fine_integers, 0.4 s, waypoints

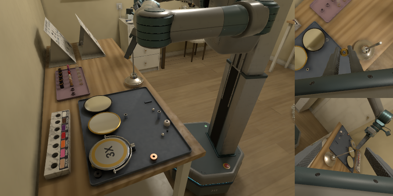R 435 -334 307, -10 94 -33, 61 32 72, 128. L 561 -6 231, 43 -16 -89, -36 -93 0, 23. Base. Camera 561 920 614, -9 -81 -58, -99 11 0
43502,-33381,30738,-6581,-21550,-14645,12800,56054,-601,23112,29247,-5442,7077,2318,0,0,0

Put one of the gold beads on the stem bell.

43479,-33367,30740,-6584,-21546,-14644,12800,53556,-9592,27054,28257,-8050,6795,8,2,-3,-1
